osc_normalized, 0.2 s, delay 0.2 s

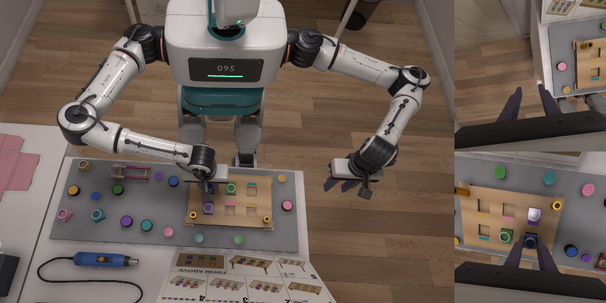R 388 -45 59, -6 7 -100, -6 -100 -6, 33. L 415 350 131, 0 0 -100, -6 -100 0, 45. Base. Camera 706 -34 989, -43 5 -90, 2 100 5

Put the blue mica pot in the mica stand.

[-0.002, 0.007, -0.014, 0.000, 0.000, 0.000, 0.63, 0.000, 0.000, 0.000, 0.000, 0.000, 0.000, 0.31, 0.000, 0.000, 0.000]
